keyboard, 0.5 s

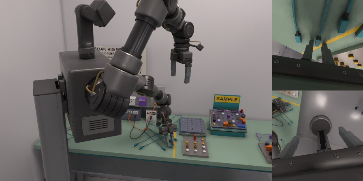R 197 325 1105, 0 100 0, 35 0 -94, 110. L 218 860 1413, 17 92 -36, 90 0 43, 23. Base. Camera 883, 0 33 94, 100 0 0

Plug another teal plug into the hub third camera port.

L> f2 x23
